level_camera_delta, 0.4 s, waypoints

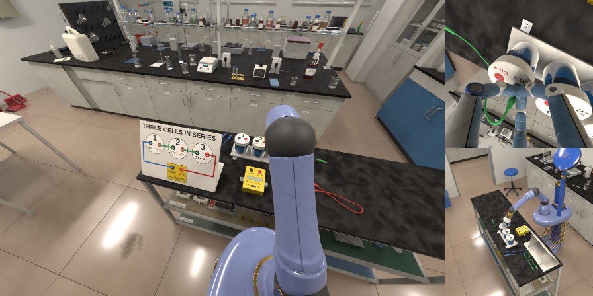R 296 582 573, 31 89 32, -89 16 42, 0, tips 0 -11 131, 3 -1 130, -4 7 132. Base. Head 15 47. Camera 703, 0 73 68, 100 0 0

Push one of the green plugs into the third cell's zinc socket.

R500505502500500500502t500512492i485493487m514488485 B500500500 E500500
